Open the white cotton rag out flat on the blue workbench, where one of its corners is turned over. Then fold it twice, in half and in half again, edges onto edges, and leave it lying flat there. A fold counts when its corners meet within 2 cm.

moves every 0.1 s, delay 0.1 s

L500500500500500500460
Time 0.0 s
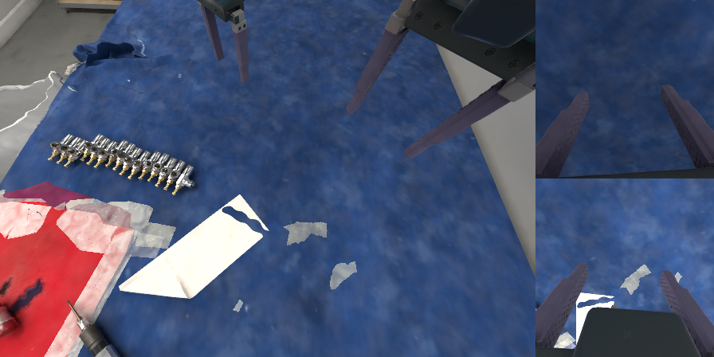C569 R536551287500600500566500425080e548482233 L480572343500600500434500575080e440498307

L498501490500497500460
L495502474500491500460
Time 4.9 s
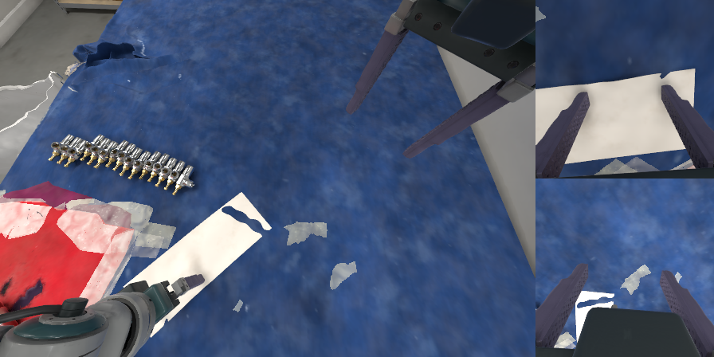C569 R536552287500600500567500425080e548482233 L456606228498600498423497436080e419507239

L493492495500500501460
L494486497500500500460
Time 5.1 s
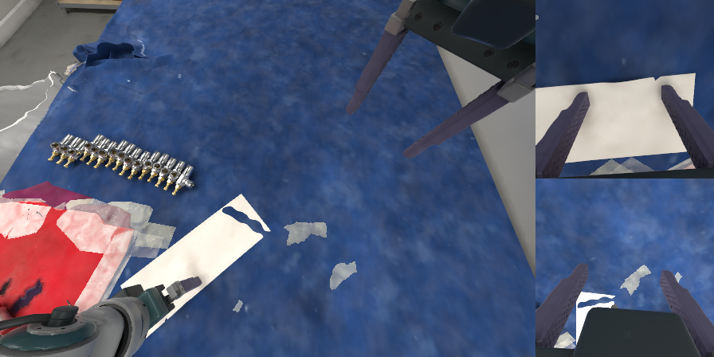C569 R536552287500600500567500425080e548482233 L454605227498600498423497436080e417505238

L491482498500500500460
L483483497500500500460
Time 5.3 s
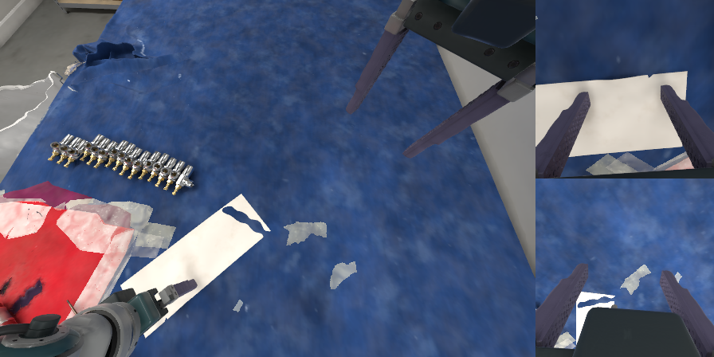C569 R536551287500600500567500425080e548482233 L453602226498600498423497436074e416504238

L476487495501500499460
L472491493501500499465e483482502
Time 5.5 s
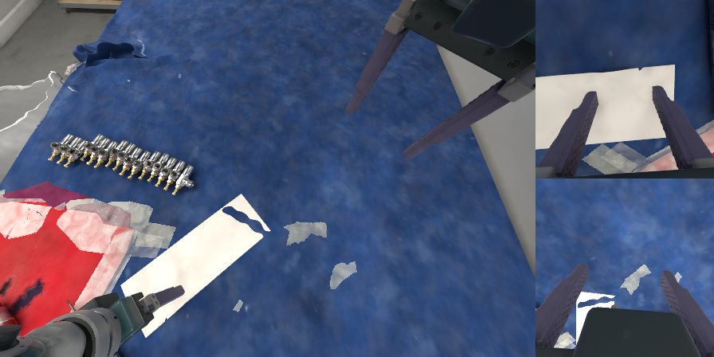C569 R536551287500600500567500425080e548482233 L450599226498600498423497436056e412501237

L472494493501500499500e485484503
L475497495
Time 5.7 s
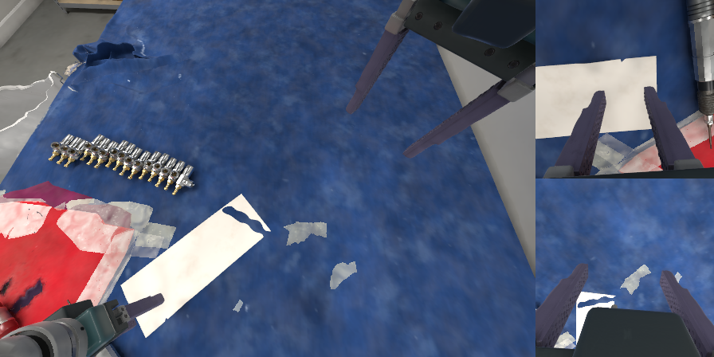C569 R536552287500600500567500425080e548482233 L443596224499600499423499436034e407495238

L478499495
L486499497
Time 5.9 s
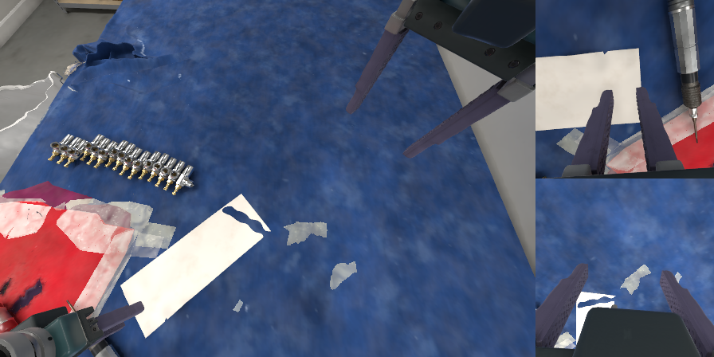C569 R536551287500600500567500425080e548482233 L437595223500600499423499436021e405493238

L494500499
L499500500
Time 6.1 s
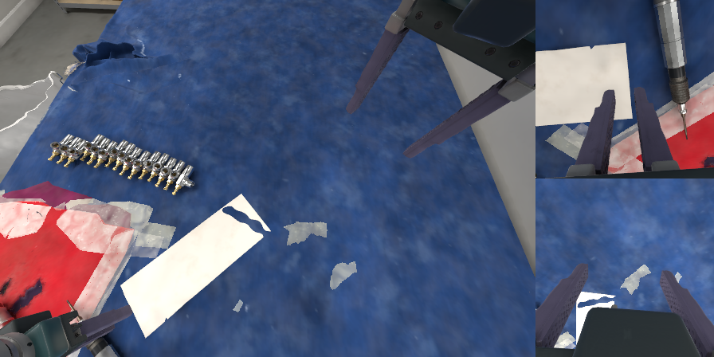C569 R536551287500600500567500425080e548482233 L435595222500600499423499436021e404492238

hold
hold
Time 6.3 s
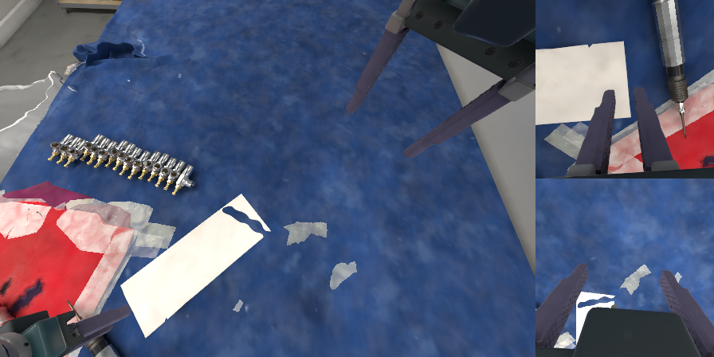C569 R536551287500600500567500425080e548482233 L435595222500600500423499436021e404492238

L501506501
L503516502
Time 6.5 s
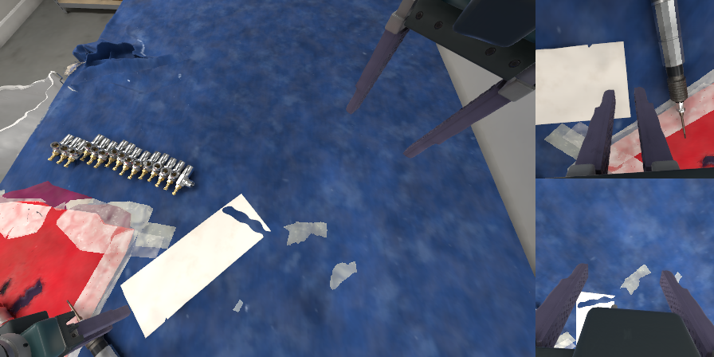C569 R536551287500600500567500425080e548482233 L435595222499600500423499436021e404492238

L503521502
L502520501
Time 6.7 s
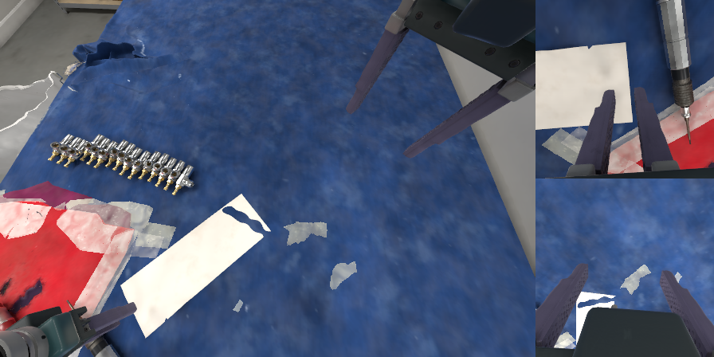C569 R536551287500600500567500425080e548482233 L436601223500600500423499436021e407496238

L500516501
L500512501
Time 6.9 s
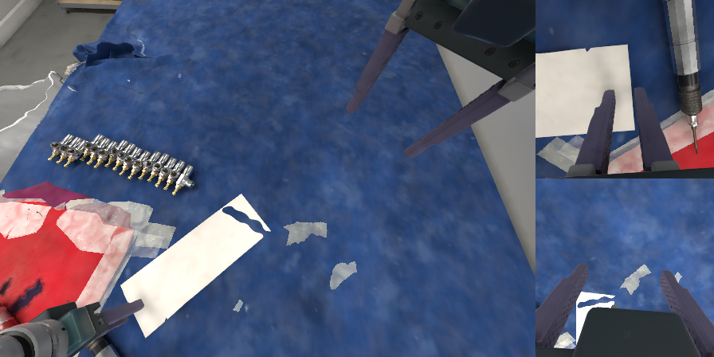C569 R536551287500600500567500425080e548482233 L436605223500600500423499436021e409498238

L500507500
L500503500500500499489
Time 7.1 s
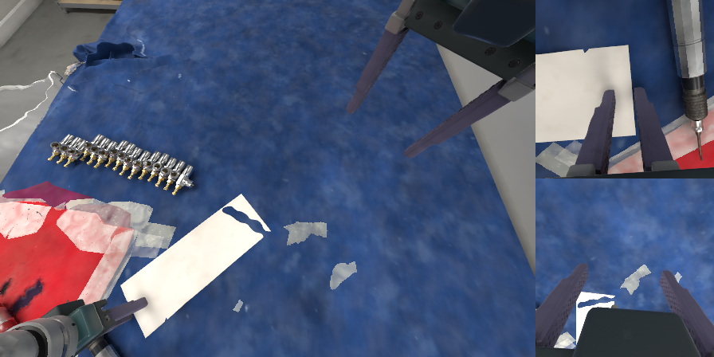C569 R536551287500600500567500425080e548481233 L436606223500600500423499436021e410499237

hold
L499502499500500500480
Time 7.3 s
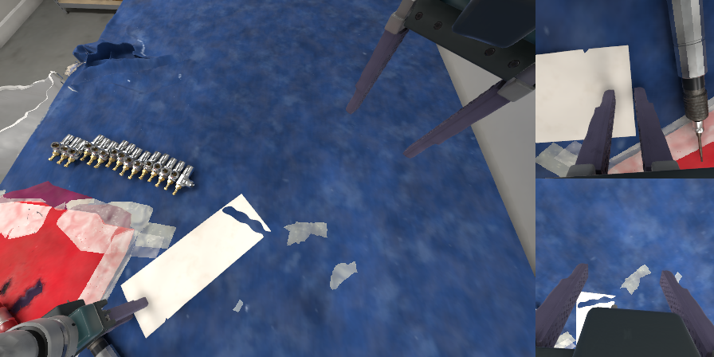C569 R536551287500600500567500425080e548482233 L436606223501600500423500436021e410499237

hold
L500502500
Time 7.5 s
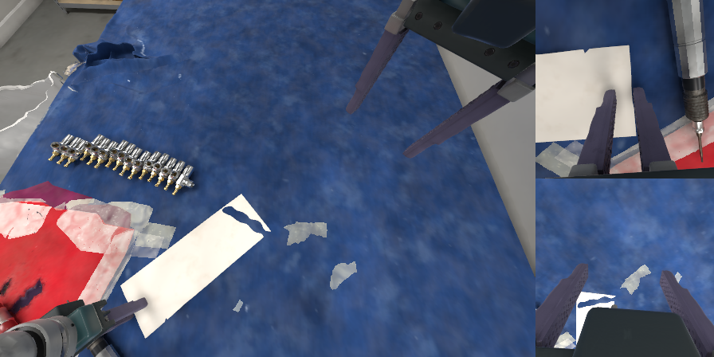C569 R536551287500600500567500425080e548482233 L436606223501600500423501436014e410499237

hold
hold
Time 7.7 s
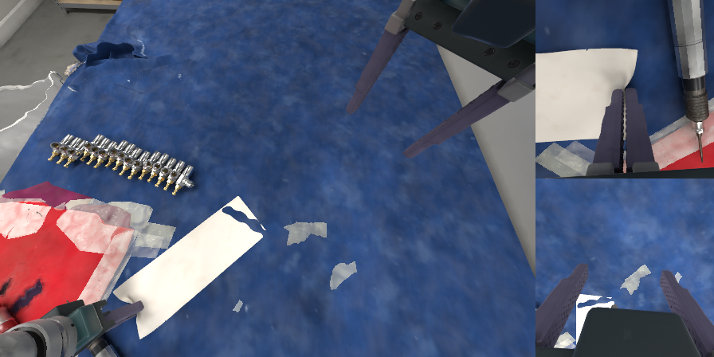C569 R536551287500600500567500425080e548482233 L436606223501600500423500436002e410498237

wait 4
L501497501
L504488504e493496506
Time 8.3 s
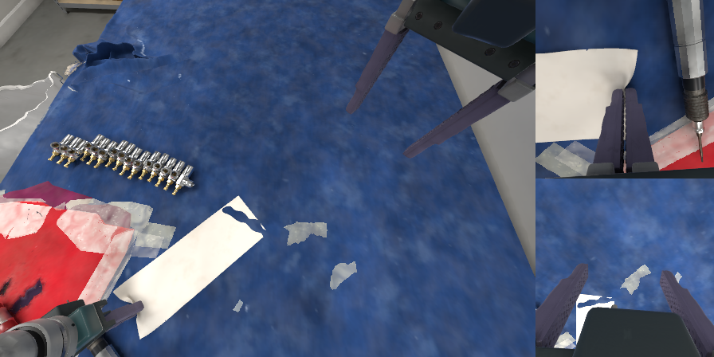C569 R536551287500600500567500425080e548482233 L436606223500600500423500436002e410499237

L509481508e490493508
L514478511e491493508
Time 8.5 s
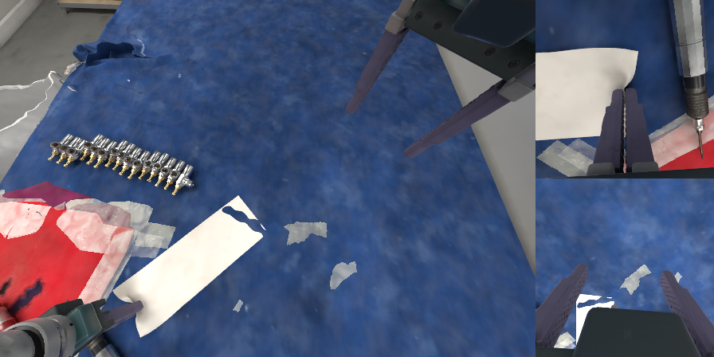C569 R536551287500600500567500425080e548482233 L437603225500600500423500436002e407497239

L520477516500500501500
L525477521499500502500
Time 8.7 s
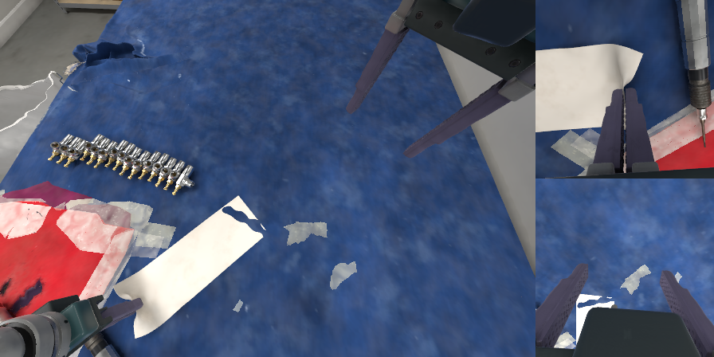C569 R536551287500600500567500425080e548481233 L440599226500600500423500436002e407496240

L530480525497500504500
L532484527495500506500
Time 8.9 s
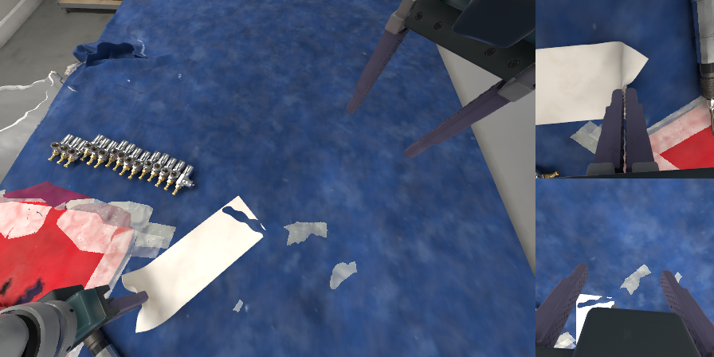C569 R536551287500600500567500425080e548482233 L446593232498600498423497436002e407498243

L533488528493500508500e523529515
L533492527492500510500e532534516
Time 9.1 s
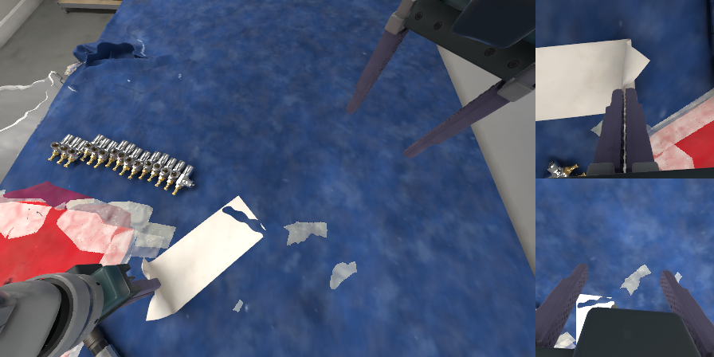C569 R536551287500600500567500425080e548482233 L451590236495600496423493436002e408500245

L530495525492500510500e538533515
L527498521492500510500
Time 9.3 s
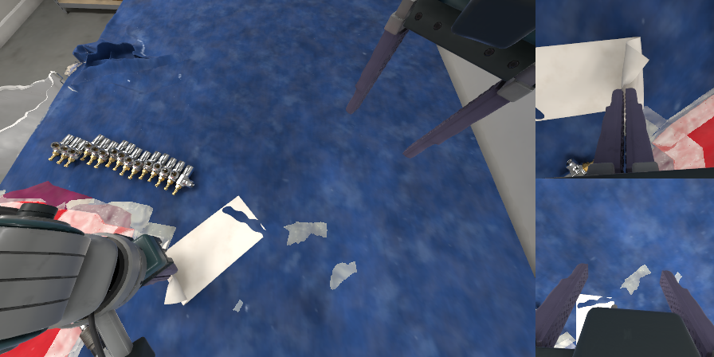C569 R536552287500600500567500425080e548482233 L459588242488599490424484437002e415508248

L519499515494500507500
L509499507497500503500
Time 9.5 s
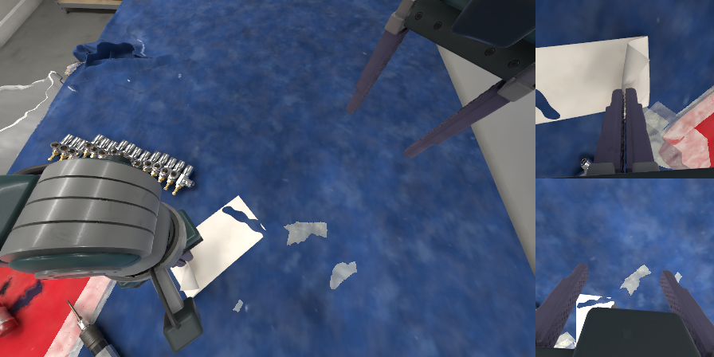C569 R536551287500600500567500425080e548482233 L464588247480597484426475438002e423514251

L500500501
hold
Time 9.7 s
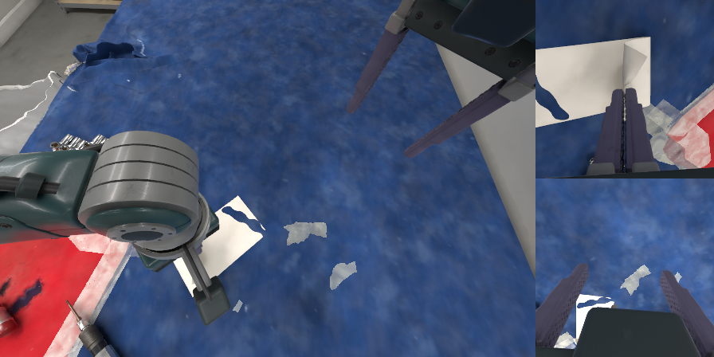C569 R536551287500600500567500425080e548482233 L467588249478596481426471439002e427516252

hold
hold
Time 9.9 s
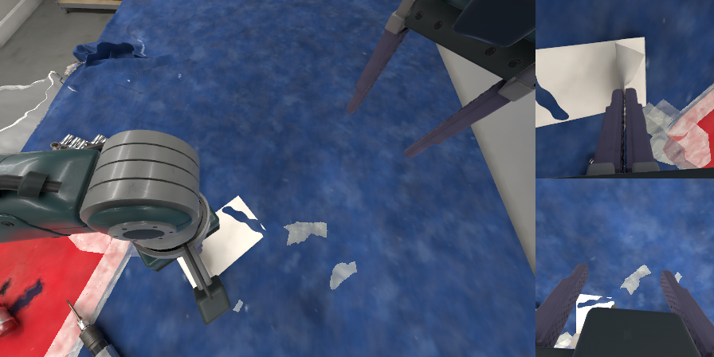C569 R536551287500600500567500425080e548482233 L467588249478596481426471439002e427516252

hold
hold
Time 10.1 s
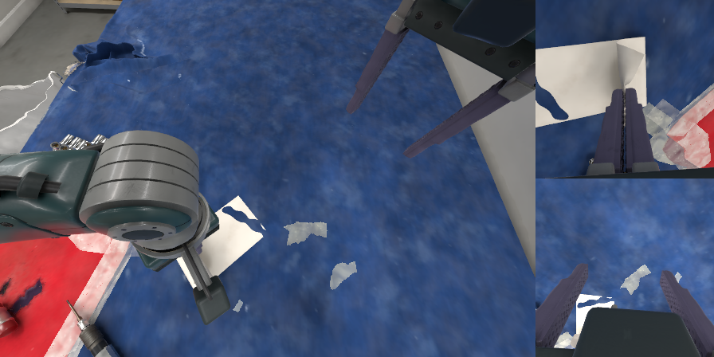C569 R536551287500600500567500425080e548482233 L466588249478596481427471439002e427516252

hold
hold
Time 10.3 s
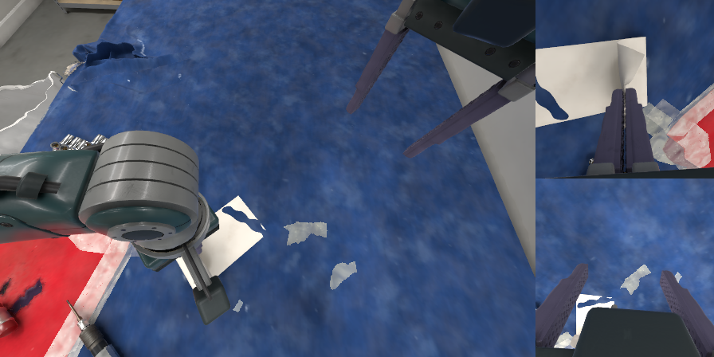C569 R536551287500600500567500425080e548482233 L466588249478596481427471439002e427516252

hold
hold
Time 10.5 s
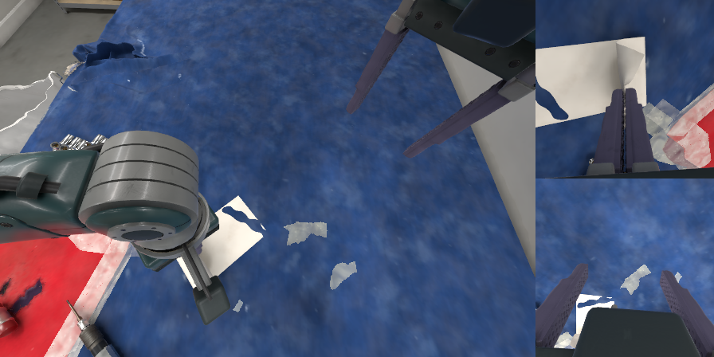C569 R536551287500600500567500425080e548482233 L466588249478596481427471439002e427516252

hold
L510502508497500504500
L520504517494500507500
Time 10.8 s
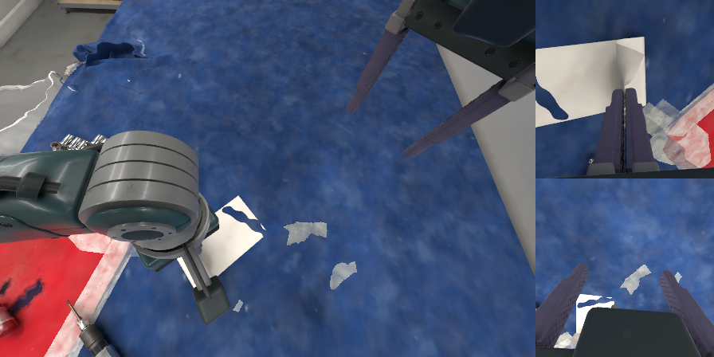C569 R536551287500600500567500425080e548482233 L467588249477595481427470439002e429517253

L528507522493500508500
L528510523493500509500
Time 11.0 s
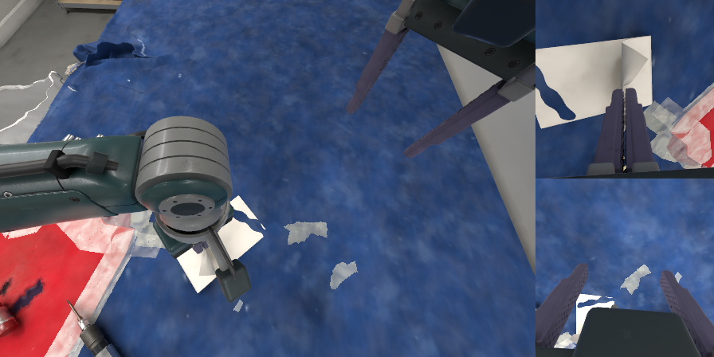C569 R536551287500600500567500425080e548482234 L471589252473594477428465440002e434519255

L529515523494500507500
L527518522496500505500
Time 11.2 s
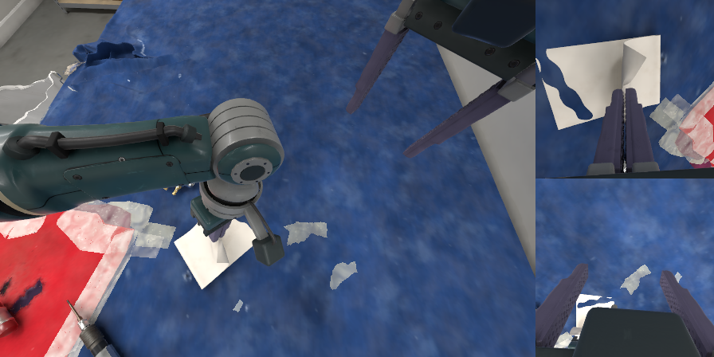C569 R536551287500600500567500425080e548482233 L477591257466590472431457442002e445521260

L521520518498500503500
L516521514499500501500
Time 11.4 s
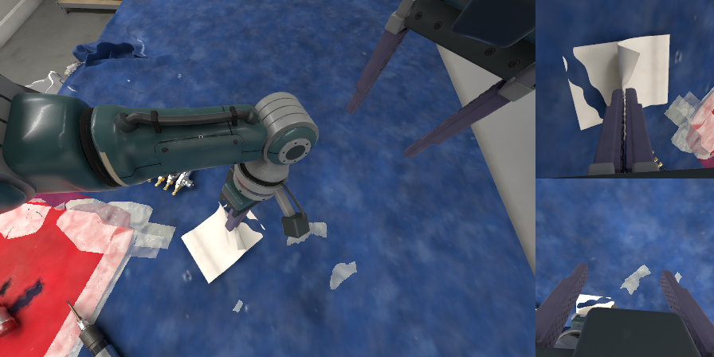C569 R536551287500600500567500425080e548482233 L483595262463587469433452444002e456521265

L510519509
L506515506500500500500
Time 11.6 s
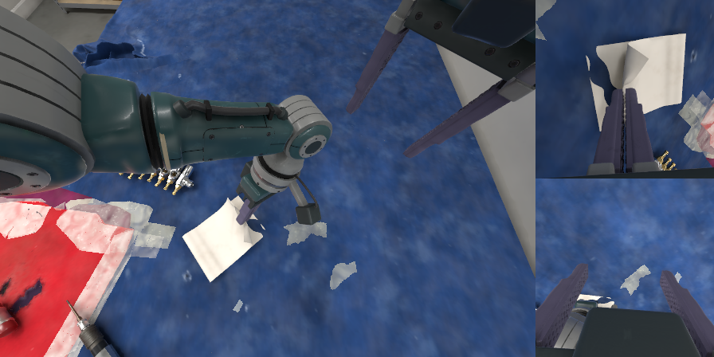C569 R536551287500600500567500425080e548482233 L487600266462587468434450445002e467519269

L503510503
L501503501500500500514
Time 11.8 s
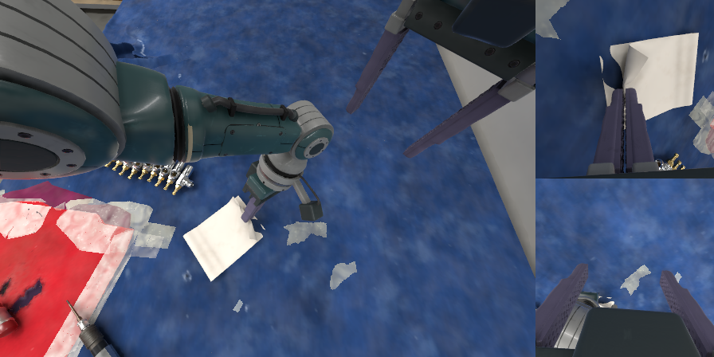C569 R536551287500600500567500425080e548482233 L488603266461586468434450445002e469518270

L500500500500500500510
hold
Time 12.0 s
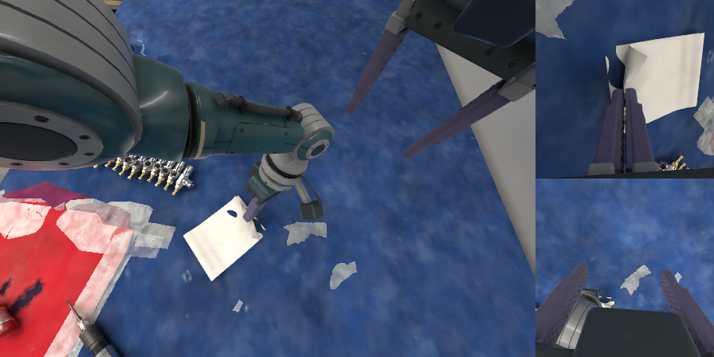C569 R536551287500600500567500425080e548482233 L488603267461586468434450445002e471517270

hold
hold
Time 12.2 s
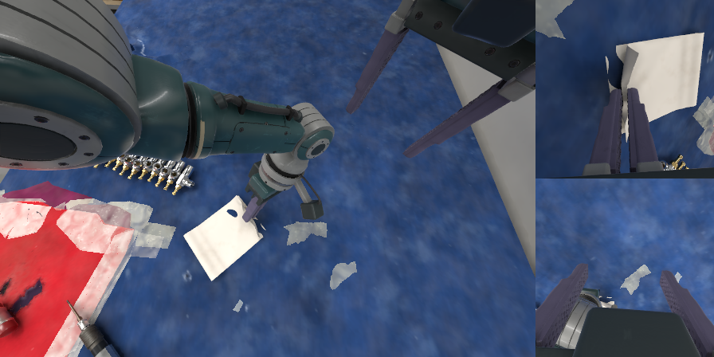C569 R536551287500600500567500425080e548482233 L488603267462587468434450445010e471517270

hold
L500500501
L504496504
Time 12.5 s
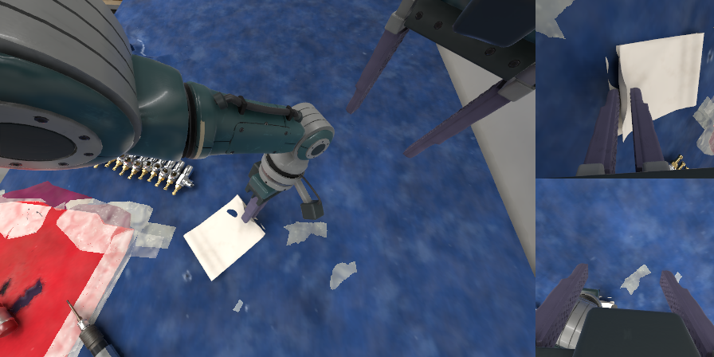C569 R536551287500600500567500425080e548482233 L488603267461586468434450445012e471517270

L508491507
L504487503502500497500
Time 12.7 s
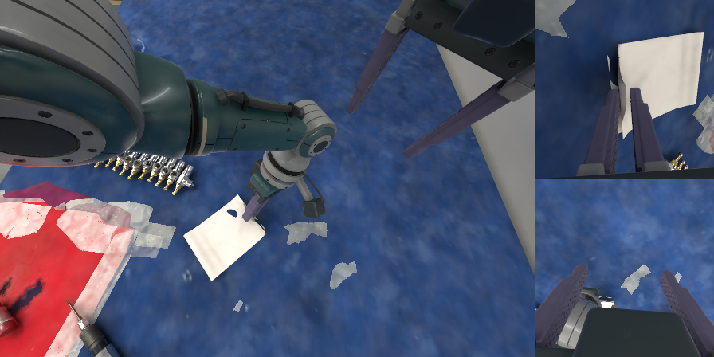C569 R536551287500600500567500425080e548482234 L490602268461586468434450445012e471517271

L496486497505500495510
L485487489506500493500
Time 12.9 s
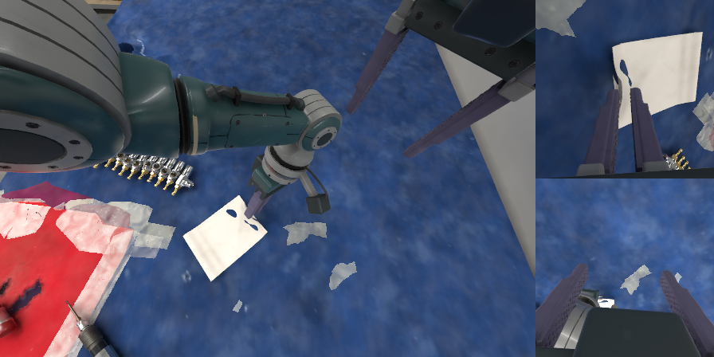C569 R536551287500600500567500425080e548482233 L490599268464588470432453443012e468518270

L479489483507500491500e447508479
L472492478508500491500e443502477
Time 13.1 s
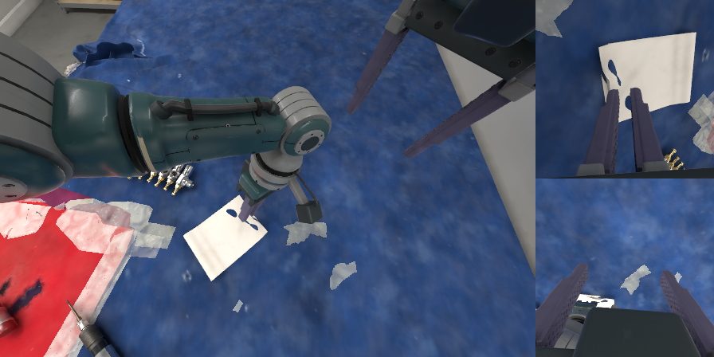C569 R536551287500600500567500425080e548482233 L487596266470592474430460441012e459521266

L470494474508500491500e444495476
L469496473508500491500
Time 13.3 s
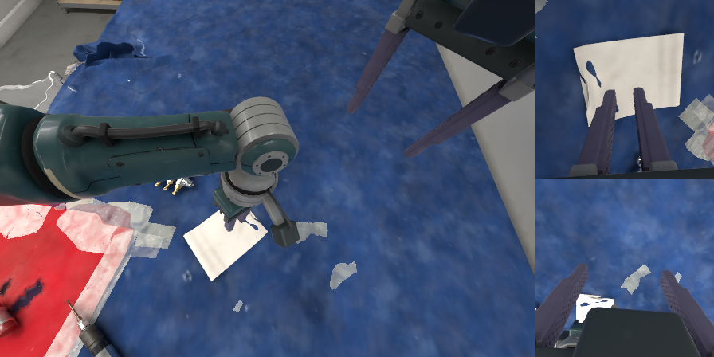C569 R536551287500600500567500425080e548482233 L481595261476595480427469439022e447521261

L470498474508500491500
L473500477507500491500
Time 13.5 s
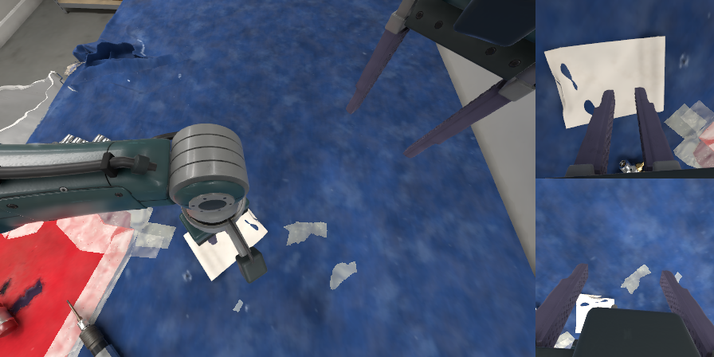C569 R536551287500600500567500425080e548482233 L474594255483598486425478437022e435519256

L477501481507500491500
L481503484507500491500
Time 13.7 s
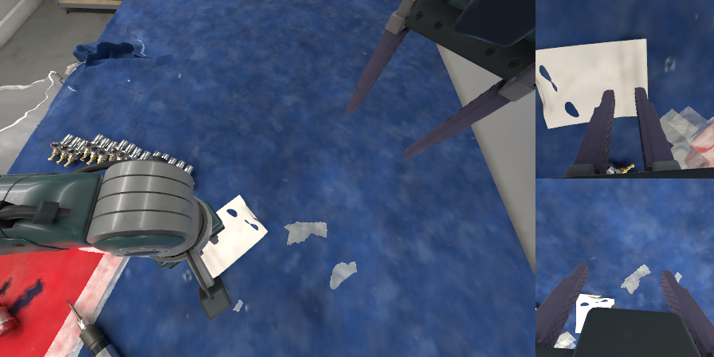C569 R536551287500600500567500425080e548482234 L469594251489599491424486437022e426515252

L486504488507500491500
L492503493505500494500
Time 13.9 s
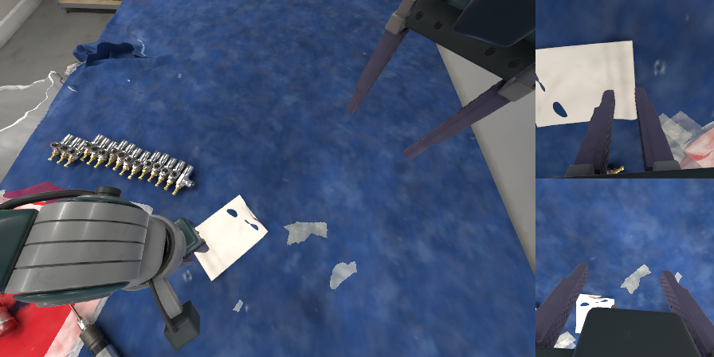C569 R536551287500600500567500425080e548482233 L464595247498600498423497436022e417509248

hold
hold
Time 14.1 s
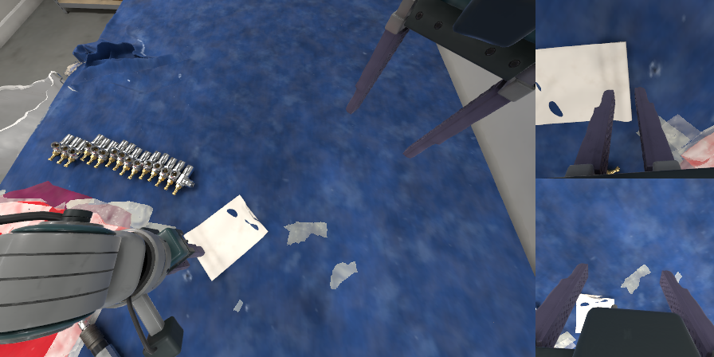C569 R536551287500600500567500425080e548482234 L464595246500600500423500436022e416508247

hold
L501510500
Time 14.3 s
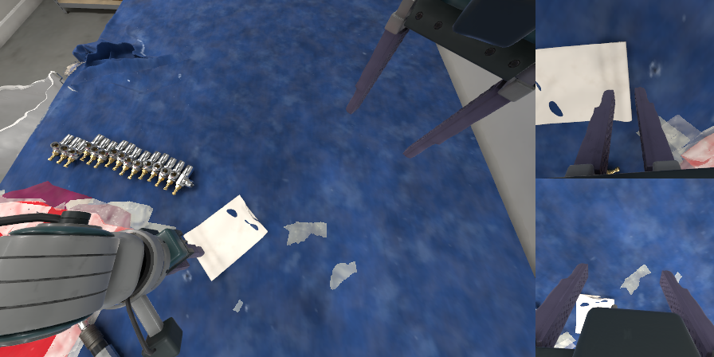C569 R536551287500600500567500425080e548482233 L464595246500600500423500436022e415508247

L502519501
L502521501
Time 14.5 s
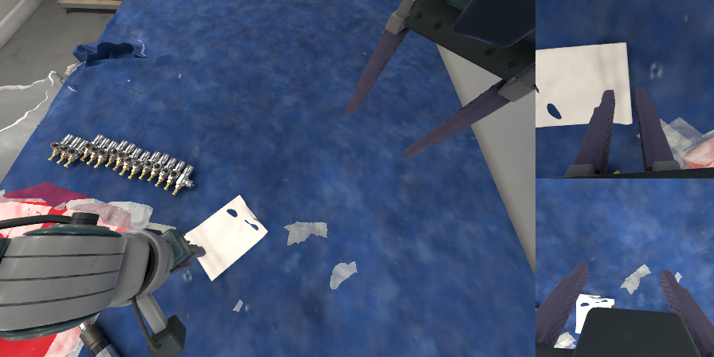C569 R536551287500600500567500425080e548482233 L464598246500600500423500436022e416508247

L500518501
L500514500e506505505
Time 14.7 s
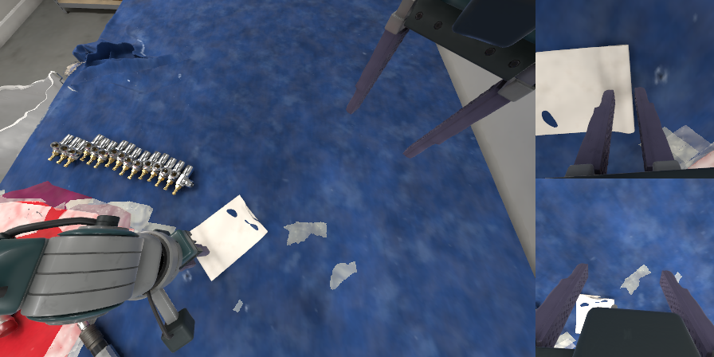C569 R536551287500600500567500425080e548482233 L464604247500600500423500436022e420511247

L500509500
L500505501
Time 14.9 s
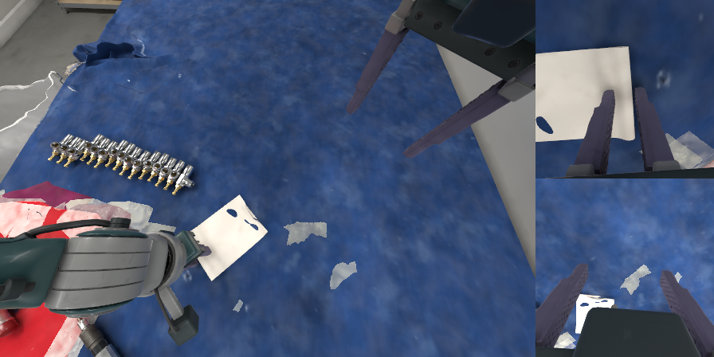C569 R536551287500600500567500425080e548482233 L464605247500600500423500436022e420511248

L500502500500500500489
L499502500
L499502499500500500478
